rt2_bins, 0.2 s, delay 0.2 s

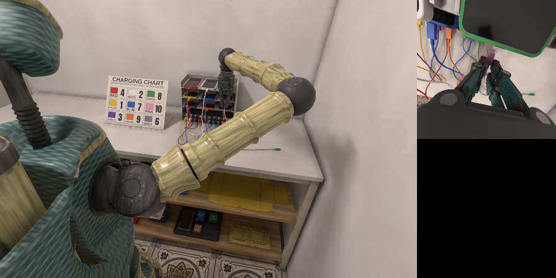R 770 -379 928, 3 0 -100, -2 -100 0, 11. Base. Camera -321 -456 1392, 83 12 -54, 16 -99 3

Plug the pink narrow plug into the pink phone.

0 128 128 128 128 128 128 251 128 128 128
